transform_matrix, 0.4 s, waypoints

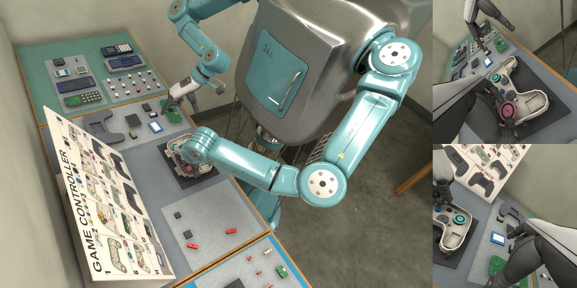R 329 -161 68, 0 1 -100, 95 -31 0, 72, tips 15 -12 123, 15 105 124, 6 44 74. L 398 40 24, -7 16 -98, -10 98 17, 19, tips 17 -22 107, 17 -70 108, 6 -43 69. Base. Camera 687 462 756, -44 -49 -76, -84 52 15
right matrix: 0.312 0.950 0.002 0.329 0.950 -0.312 0.007 -0.161 0.008 0.000 -1.000 0.068; gripper: 0.072; thumb: 0.015 -0.012 0.123; index: 0.015 0.105 0.124; middle: 0.006 0.044 0.074
left matrix: -0.992 -0.104 -0.073 0.398 -0.115 0.980 0.165 0.040 0.055 0.172 -0.984 0.024; gripper: 0.019; thumb: 0.017 -0.022 0.107; index: 0.017 -0.070 0.108; middle: 0.006 -0.043 0.069
base: 0.000 0.000 0.000

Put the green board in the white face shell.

right matrix: 0.312 0.950 0.002 0.329 0.950 -0.312 0.007 -0.161 0.008 0.000 -1.000 0.069; index: 0.015 0.106 0.124
left gripper: 0.023; thumb: 0.017 -0.020 0.107; index: 0.017 -0.073 0.108; middle: 0.006 -0.043 0.074
